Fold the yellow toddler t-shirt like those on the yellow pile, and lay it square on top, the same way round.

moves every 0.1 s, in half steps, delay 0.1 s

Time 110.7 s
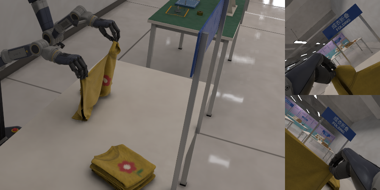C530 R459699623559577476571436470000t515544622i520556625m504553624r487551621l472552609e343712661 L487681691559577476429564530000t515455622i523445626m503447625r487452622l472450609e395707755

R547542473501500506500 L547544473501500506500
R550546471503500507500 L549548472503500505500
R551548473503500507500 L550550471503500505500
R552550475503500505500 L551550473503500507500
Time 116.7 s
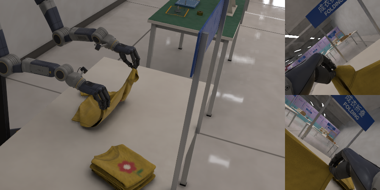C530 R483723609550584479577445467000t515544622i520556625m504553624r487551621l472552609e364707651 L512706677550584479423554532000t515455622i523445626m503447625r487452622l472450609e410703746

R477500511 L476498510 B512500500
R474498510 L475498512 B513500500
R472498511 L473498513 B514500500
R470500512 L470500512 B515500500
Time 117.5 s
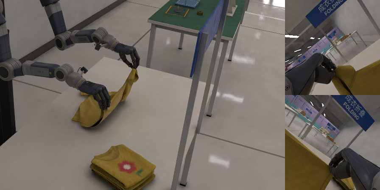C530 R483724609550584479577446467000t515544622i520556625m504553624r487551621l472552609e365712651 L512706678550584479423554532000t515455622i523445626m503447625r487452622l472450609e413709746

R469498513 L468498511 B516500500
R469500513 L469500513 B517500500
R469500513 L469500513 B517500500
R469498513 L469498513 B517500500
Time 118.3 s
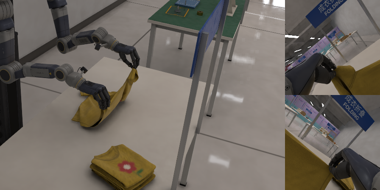C530 R483723609550584479577445467000t515544622i520556625m504553624r487551621l472552609e366716652 L511706677550584479423554532000t515455622i523445626m503447625r487452622l472450609e416714745

R467500514 L467498514 B517500500
R469498513 L469498513 B517500500
R468498511 L469500513 B517500500
R466498512 L467500514 B516500500
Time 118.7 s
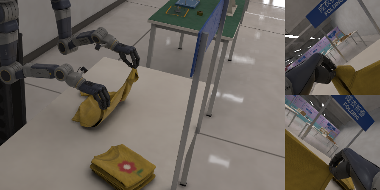C530 R483723609550584479577445467000t515544622i520556625m504553624r487551621l472552609e367717652 L512706677550584479423554532000t515455622i523445626m503447625r487452622l472450609e417715745

R467498514 L467498514 B516500500
R469498513 L466498512 B516500500
R470500512 L468500511 B516500500
R470500512 L470500512 B516500500
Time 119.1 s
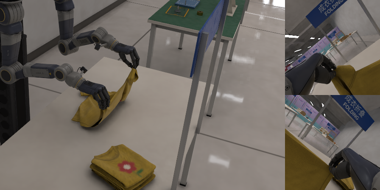C530 R483723609550584479577445467000t515544622i520556625m504553624r487551621l472552609e367717653 L511706677550584479423554532000t515455622i523445626m503447625r487452622l472450609e418716746

R470498512 L472498511 B516500500
R471500514 L472498511 B515500500
R473500513 L470500512 B514500500
R472498511 L470500512 B514500500
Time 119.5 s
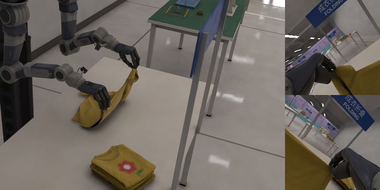C530 R483724609550584479577445467000t515544622i520556625m504553624r487551621l472552609e367716654 L511706677550584479423554532000t515455622i523445626m503447625r487452622l472450609e419717746

R472498511 L473498513 B514500500
R476498510m500495498 L477498511 B513500500
R478500509 L478500509 B512500500
R476500510 L476498510 B512500500
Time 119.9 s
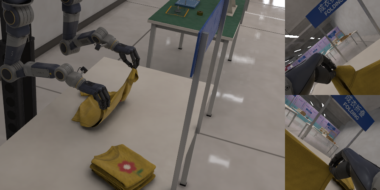C530 R483724609550584479577446467000t515544622i520556625m504553624r487551621l472552609e367715655 L512706677550584479423554532000t515455622i523445626m503447625r487452622l472450609e420717747

R476498510 L476498510 B511500500
R479498508t503520491 L479500508 B510500500
R482500509 L481500507 B510500500
R482500509 L481498507 B509500500
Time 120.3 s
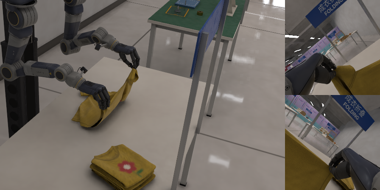C530 R483723609550584479577445467000t515544622i520556625m504553624r487551621l472552609e367714656 L511706677550584479423554532000t515455622i523445626m503447625r487452622l472450609e420716748

R484500508t503521490i500485494 L484498508 B508500500
R483498506r500499500l500499500 L484500508 B508500500
R485498505i499485494m501494497 L483498506 B507500500
R487500506 L487498504 B506500500
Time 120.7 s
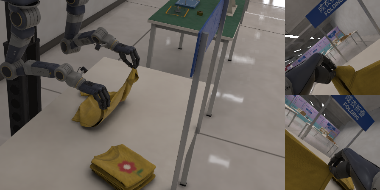C530 R483723609550584479577446467000t516545622i523556625m504553624r487550621l472552609e367713656 L511706677550584479423554532000t515455622i523445626m503447625r487452622l472450609e421716748

R489498505i497485494 L489500505 B506500500
R489498505m500494497 L491500504 B505500500
R493500503 L493498503 B504500500
R493498503 L493498503
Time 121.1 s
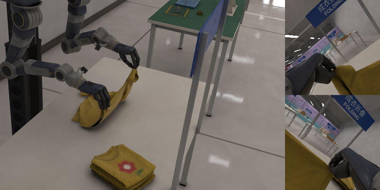C530 R484724609550584479577446467000t515545622i521556625m504553624r487550621l472552609e367712656 L512706677550584479423554532000t515455622i523445626m503447625r487452622l472450609e421716748

L493498503 B502500500
R494498501
hold
hold
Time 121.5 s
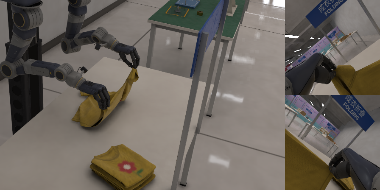C530 R483723609550584479577446467000t515545622i521555625m504553624r487550621l472552609e367712656 L512706677550584479423554532000t515455622i523445626m503447625r487452622l472450609e421715749

R498500501 L498500501
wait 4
R500498500 L500498500
R507500497 L510502497501500502500
R517504494501500502500 L523510493502500504500
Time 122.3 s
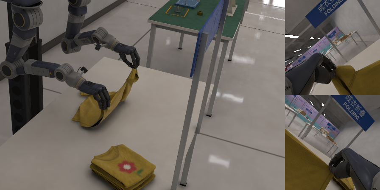C530 R484724609550584479577446467000t515545622i521555625m504553624r487550621l472552609e368712656 L513706677550584479422554533000t515455622i523445626m503447625r487452622l472450609e422716748

R527506491502500504500 L535514490502500504500
R531508490503500505500 L542518486503500505500
R534510488503500505500 L547520486502500508500
R536512487501500506500 L551524486502500508500
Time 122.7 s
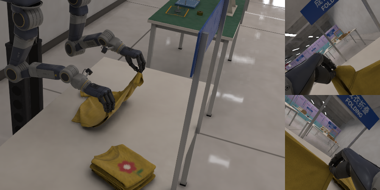C530 R491726606547586481579449466000t515545622i521556625m504553624r487550621l472552609e376715651 L522710674546587481420549534000t515455622i523445626m503447625r487452622l472450609e430717742

R540516487501500506500 L555528485503500507500
R543520488503500507500 L558532483504500509500
R544522490503500507500 L561536484503500510500
R542526491502500508500 L561540484503500510500
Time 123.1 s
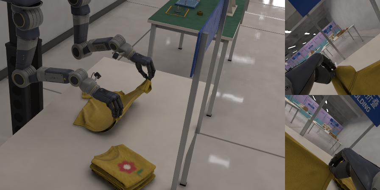C530 R501731603542589483582454465000t515545622i521556625m504553624r487550621l472552609e386717645 L535718670539591484416542535000t515455622i523445626m503447625r487452622l472450609e441716736

R542528491504500509500 L560544486505498511500
R542530491505500511500 L559548489505500511500
R539532492503500512500 L557550490503500512500
R538536495503500512500 L556552491504500513500
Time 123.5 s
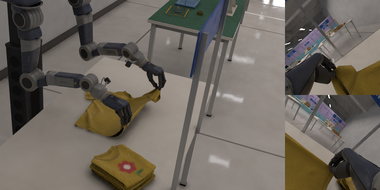C530 R510738601534593486586463464000t515545622i521556625m504553624r487550621l472552609e397717639 L548729666531594487413533536000t515455622i523445626m503447625r487452622l472450609e452714730

R536538496506500513500 L554552492505500511500
R534538497506500513500 L549550492504500509500
R530534499503500512500 L543548492503500510500
R529528499503500512500 L538546495502500508500
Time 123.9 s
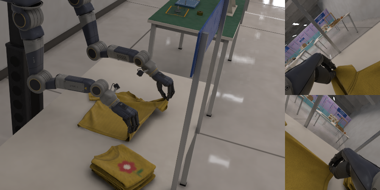C530 R518747600525596490589473462000t515545622i521556625m504553624r487550621l472552609e406715635 L559741664522597491410524537000t515455622i523445626m503447625r487452622l472450609e463709726

R527524500504500509500 L534542497503500507500
R523522502504500509500 L529536499503500505500
R519518502502500508500 L523530498502500504500
R514512502501500506500 L517524498502500504500
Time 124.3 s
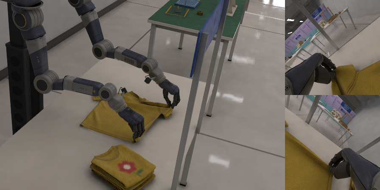C530 R523752600518598492590481462000t515545622i521556625m504553624r487550621l472552609e414713632 L566750663517598493409518538000t515455622i523445626m503447625r487452622l472450609e470705722

R507506501502500504500 L508512498
hold
hold
hold
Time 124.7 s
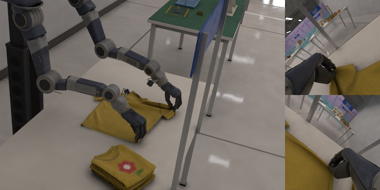C530 R524753600516598493591483462000t515545622i521556625m504553624r487550621l472552609e416712631 L568752663516598493409517538000t515455622i523445626m503447625r487452622l472450609e471703722

hold
hold
L504498500501500502500t503483492i497514494m501503498r500497500l499497501
L508498498t501504500i498496499m500488501r499484502l497486503
L505496497501500502500t500528502i499479500m500473501r499467502l499471502
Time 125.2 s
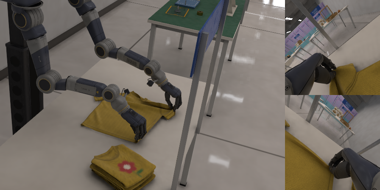C530 R524753600516598493591482462000t515545622i521556625m504553624r487550621l472552609e416712631 L568752663515599494409517538000t515455622i523444626m504447625r487451622l472449610e473702721

L502496499502500504500t500537503i499475500m500470501r500468500l501468500
L502494499t500535502i499477500r501480498l502479498
L497492499501500502500t500518500i499485499m501489499r501491498l502488498
L485486501501500506500t500506499r501495499l501494498
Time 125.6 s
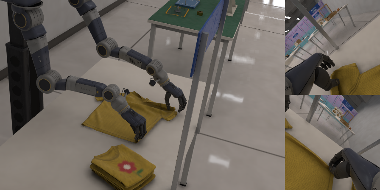C530 R524753600516598493591482462000t515545622i521556625m504553624r487550621l472552609e416712631 L569751662514599495409514538058t515491625i522419626m504416626r487418622l472416611e474701720

L472478502502500508500m500498500
L459476502504500509500
L446478504504500509500
L436488505503500507500
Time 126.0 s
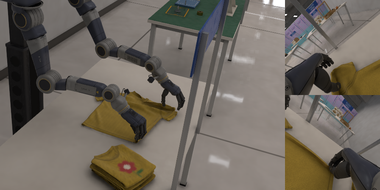C530 R524753600516598493591482462000t515545622i521556625m504553624r487550621l472552609e416712631 L562747663508600497408508538065t515493624i521414625m504413625r488414622l472411609e470704721

L427500504503500505500
L419508506503500505500
L417510507501500506500
L427512509502500508500
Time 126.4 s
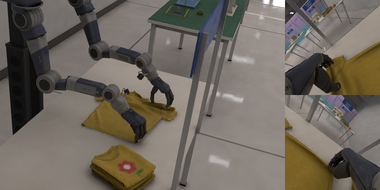C530 R524753600516598493591482462000t515545622i521556625m504553624r487550621l472552609e416712631 L546747664504600499408504538065t515493624i521413625m504413626r488414622l472411609e459711726

L441516511503500507500
L460520515
L477522516
L486522518
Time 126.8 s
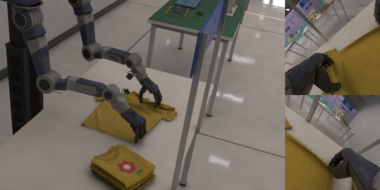C530 R524753600516598493591482462000t515545622i521556625m504553624r487550621l472552609e416712631 L534751667500600500408500538065t515493624i521413625m504413626r488414622l472411609e452714729

L492518520
L496510524
L502504528
L509500536
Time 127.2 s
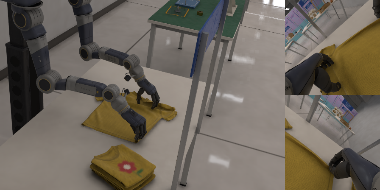C530 R524753600516598493591482462000t515545622i521556625m504553624r487550621l472552609e416712631 L533755672500600500408500538065t515493624i521413625m504413626r488414622l472411609e449715732

L513500540
L517500545
L520500546
L517500545
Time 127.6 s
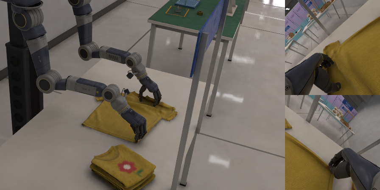C530 R524753600516598493591482462000t515545622i521556625m504553624r487550621l472552609e416712631 L537755681500600500408500538065t515493624i521413625m504413626r488414622l472411609e448715734

L515500544
L514500542
L513500540
L514502542
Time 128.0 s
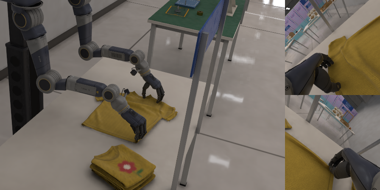C530 R524753600516598493591482462000t515545622i521556625m504553624r487550621l472552609e416712631 L541755690500600500408500538065t515493624i521413625m504413626r488414622l472411609e448715735

L514502542
L516500543
L515500540
L507500523
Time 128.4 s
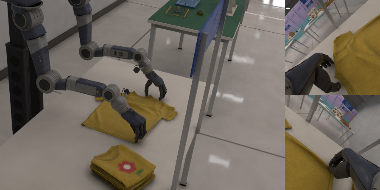C530 R524753600516598493591482462000t515545622i521556625m504553624r487550621l472552609e416712631 L545756699500600500408500538065t515493624i521413625m504413626r488414622l472411609e449715736

L502498508
hold
hold
hold
hold
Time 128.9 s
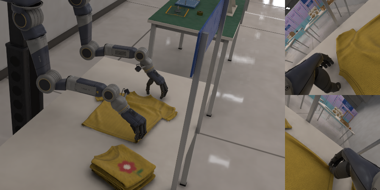C530 R524753600516598493591482462000t515545622i521556625m504553624r487550621l472552609e416712631 L546756701500600500408500538065t515493624i521413625m504413626r488414622l472411609e449715736

L503488496t500490500i500509500m500508500r500508500l500509500
L506478490t500496500i500502500m500501499r500506500l500506500
L512472483t500487499i500506500m500503499r500505500l500505500
L515470477t500496500i500505500m500505500r500504500l500503500
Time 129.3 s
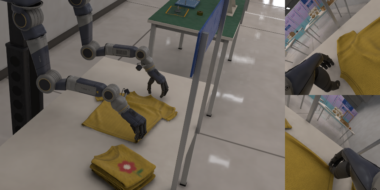C530 R524753600516598493591482462000t515545622i521556625m504553624r487550621l472552609e416712631 L547752699500600500408500538054t515487624i521418625m504417625r488420622l472418609e452714735

L520472473t500496500i500505500m500505500r500505500l500505500
L525476465t500498501i500505500m500505501r500505500
L535484452t500501500i500501500
L545492442t500490499i500506500m500503500
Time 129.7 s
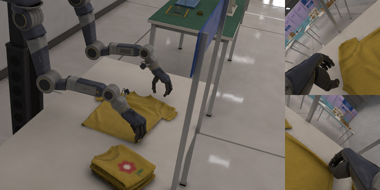C530 R524753600516598493591482462000t515545622i521556625m504553624r487550621l472552609e416712631 L554747691500600500408500538044t515482624i521424625m504422626r488425622l472423609e460711731

L555496429t500499500i500502500m500503500
L557498421t500492499i500505499m500503499
L553496426t500503501i500499500m500501500
L544496439
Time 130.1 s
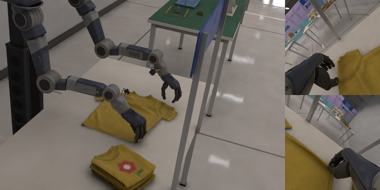C530 R524753600516598493591482462000t515545622i521556625m504553624r487550621l472552609e416712631 L566747674499600501408499538035t515476624i521428625m504426625r488425622l472423609e474702723

L527500460
L513508480t500502500
L504518489
L503524492
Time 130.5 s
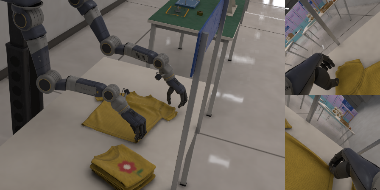C530 R524753600516598493591482462000t515545622i521556625m504553624r487550621l472552609e416712631 L570749668500600500408499538040t515480625i521426625m504425625r488425622l472423609e479697718

L502528495
L499528498
L497524499
L497518499
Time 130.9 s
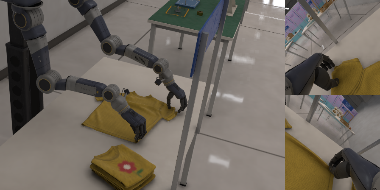C530 R524753600516598493591482462000t515545622i521556625m504553624r487550621l472552609e416712631 L570756667500600500408500538040t515481624i521426625m504425625r488425622l472423609e480696717

L498510501
hold
hold
hold
L496502502t500495500i500505500m500505500r500506500l500505500
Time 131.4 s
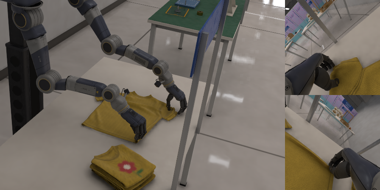C530 R524753600516598493591482462000t515545622i521556625m504553624r487550621l472552609e416712631 L571757667500600500408500538041t515481624i521426625m504425625r488425622l472423609e480695717

L495502503
L493502503t500495500i500505500m500505500l500505500
L493502503t500495500i500504500m500505500r500504500l500505500
hold
